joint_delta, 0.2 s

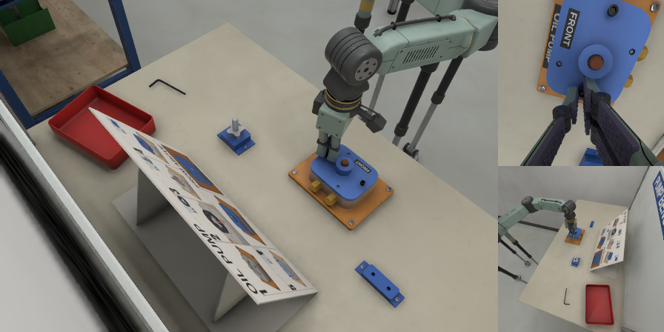R joints -69 101 81 79 -99 -101 58, 737 276 77, 0 0 -100, 94 34 0, 6. Torso joints 618. Base. Camera 1191 578 766, -36 -45 -82, -78 63 -1

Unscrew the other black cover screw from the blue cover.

R501508510499491509211501
